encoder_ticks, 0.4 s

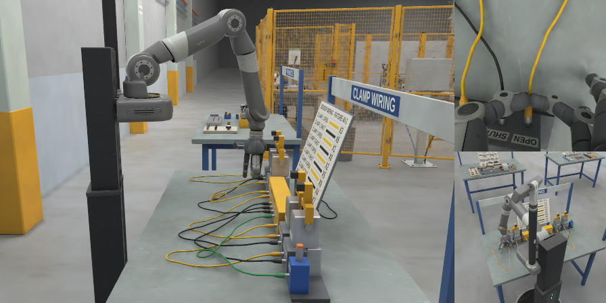R joints -5 57 6 108 -37 26 -50, 517 62 891, -7 -11 -99, 15 98 -12, 0, tips 0 -13 158, 30 95 176, 0 8 160, -30 96 176. Torso joints 972. Base. Camera 60 -1640 1409, 19 96 -22, 98 -19 0
1988,2700,2122,3278,1632,2347,1476,0,0,-13,158,30,95,176,0,8,160,-30,96,176,972,0,0,2048

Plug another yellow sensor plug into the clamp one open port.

1992,2703,2124,3269,1631,2352,1469,0,0,0,150,30,96,176,0,-12,146,-30,95,176,972,0,0,2048
